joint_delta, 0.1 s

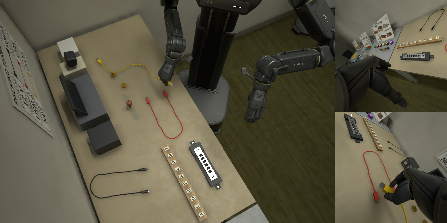R joints -31 12 -16 126 -22 -64 42, 311 -180 111, 0 0 -100, 96 -28 0, 4, tips 12 28 104, 13 51 105, 5 38 52, -9 36 47, -18 35 43. L joints 32 55 -55 129 24 -78 64, 444 190 253, 0 0 -100, -100 0 0, 81, tips 13 10 103, 18 -89 104, 3 -89 105, -11 -90 102, -24 -88 86. Torso joints 865. Base. Camera 959 -38 1198, -41 -9 -91, -23 97 1

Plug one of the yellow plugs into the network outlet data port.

R447507495470464573539496t502522491i504478490m500500500r500499500l500500500 L500500500499499501500500 B500500500
